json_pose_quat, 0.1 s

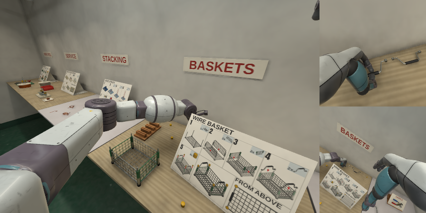R 600 -33 1483, 0 0 -100, 100 0 0, 119, tips 21 -13 152, 30 130 154, 6 130 155. L 931 227 890, -9 -34 -93, -99 -7 12, 0, tips 24 -44 133, 27 -69 136, 9 -56 78. Base. Head 36 25. Camera 215 54 1410, 73 54 -42, 59 -81 0
{"right": {"position": [0.600, -0.033, 1.483], "rotation": [0.002, -0.707, -0.707, 0.001], "gripper": 0.119, "thumb": [0.021, -0.013, 0.152], "index": [0.030, 0.130, 0.154], "middle": [0.006, 0.130, 0.155]}, "left": {"position": [0.931, 0.227, 0.890], "rotation": [0.160, 0.727, -0.662, 0.084], "gripper": 0.000, "thumb": [0.024, -0.044, 0.133], "index": [0.027, -0.069, 0.136], "middle": [0.009, -0.056, 0.078]}, "base": [0.000, 0.000, 0.000], "head": [0.633, 0.428]}

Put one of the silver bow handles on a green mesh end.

{"left": {"position": [0.923, 0.251, 0.913], "rotation": [0.164, 0.746, -0.641, 0.074], "thumb": [0.024, -0.047, 0.132], "index": [0.028, -0.065, 0.134], "middle": [0.009, -0.055, 0.080]}}
